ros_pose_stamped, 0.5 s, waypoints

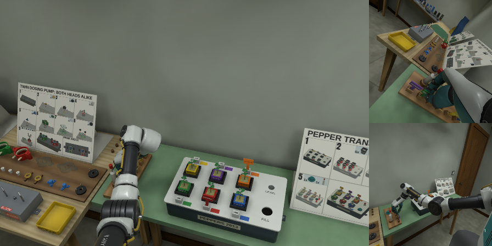R 624 -92 84, 1 4 -100, 28 96 5, 0, tips 15 38 124, 24 51 126, 6 52 125, -10 41 58, -21 40 53. Base. Camera -202 -389 997, 78 6 -63, 3 -100 -6
pose: {position: {x: 0.6237, y: -0.0920, z: 0.0837}, orientation: {x: 0.140, y: 0.990, z: 0.023, w: 0.003}}
gripper: {position: 0.0000}
thumb: {thumb_x: 0.0150, thumb_y: 0.0385, thumb_z: 0.1242}
index: {index_x: 0.0237, index_y: 0.0510, index_z: 0.1260}
middle: {middle_x: 0.0058, middle_y: 0.0515, middle_z: 0.1252}
ring: {ring_x: -0.0097, ring_y: 0.0411, ring_z: 0.0579}
little: {little_x: -0.0212, little_y: 0.0403, little_z: 0.0529}
base: {forward: 0.0000, left: 0.0000, turn_left: 0.000}

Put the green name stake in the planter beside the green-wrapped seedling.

pose: {position: {x: 0.6219, y: -0.0950, z: 0.1240}, orientation: {x: 0.157, y: 0.987, z: 0.023, w: 0.004}}
gripper: {position: 0.0003}
thumb: {thumb_x: 0.0171, thumb_y: 0.0519, thumb_z: 0.1194}
index: {index_x: 0.0214, index_y: 0.0426, index_z: 0.1231}
middle: {middle_x: 0.0054, middle_y: 0.0465, middle_z: 0.1228}
ring: {ring_x: -0.0106, ring_y: 0.0424, ring_z: 0.0560}
little: {little_x: -0.0212, little_y: 0.0412, little_z: 0.0514}
base: {forward: 0.0001, left: 0.0000, turn_left: 0.000}
